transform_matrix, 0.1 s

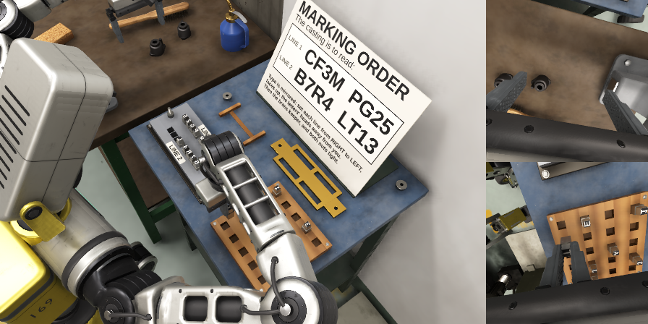R 314 -187 102, -1 -1 -100, 97 -23 0, 12. L 518 322 164, 0 0 -100, -97 23 0, 110. Base. Camera 52 -487 912, 38 37 -85, 67 -74 -2
right matrix: 0.235 0.972 -0.008 0.314 0.972 -0.235 -0.011 -0.187 -0.012 -0.005 -1.000 0.102; gripper: 0.012
left matrix: -0.235 -0.972 0.001 0.518 -0.972 0.235 -0.001 0.322 0.001 -0.001 -1.000 0.164; gripper: 0.110
base: 0.000 0.000 0.000

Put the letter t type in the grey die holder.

right matrix: 0.235 0.972 -0.004 0.331 0.972 -0.235 -0.002 -0.134 -0.003 -0.003 -1.000 0.102; gripper: 0.000
left matrix: -0.235 -0.972 0.000 0.518 -0.972 0.235 -0.002 0.323 0.002 -0.001 -1.000 0.164
